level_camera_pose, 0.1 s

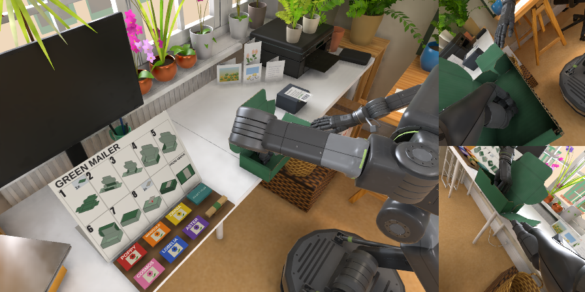R 454 866 932, -20 98 4, -96 -20 17, 29, tips 56 104 74, 27 143 97, 5 152 103, -17 145 97, -40 123 85. L 159 860 802, -4 100 -5, -65 -6 -76, 0, tips 14 -56 117, 21 -48 122, 4 -51 122, -13 -59 121, -28 -61 109. Base. Camera 1609, -1 69 72, 100 2 0
R613716483480598504404480517029t500500500i500500500m500500500r500500500l500500500 L540715451496600495435494424000t500500500i500500500m500500500r500500500l500500500 B500500500

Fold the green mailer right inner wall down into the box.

R611711480480598504404479517030t501500500m499502497r499500500 L540717450496600495435493424008t501521508i500490504m500493504r500498501l500501500
